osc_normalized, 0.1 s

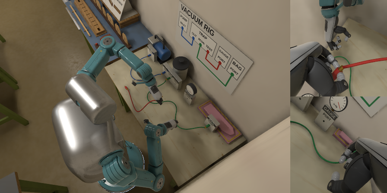R 432 -127 93, 12 0 -99, 99 2 12, 14, tips 17 26 106, 17 68 108, 6 43 74. L 446 41 180, 20 0 -98, -3 100 0, 4, tips 18 -33 106, 18 -59 108, 7 -44 66. Base. Camera 172 -425 1179, 19 46 -87, 88 -48 -6

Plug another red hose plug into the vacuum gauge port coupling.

[0.000, 0.000, 0.000, 0.000, 0.000, 0.000, 0.71, 0.000, 0.000, 0.000, 0.000, 0.000, 0.000, 0.000, 0.000, 0.000, 0.059, -0.030, -0.035, 0.000, 0.000, 0.000, 1.00, 0.000, 0.000, 0.000, 0.001, 0.012, 0.000, 0.000, 0.000, 0.000, 0.000, 0.000, 0.000]
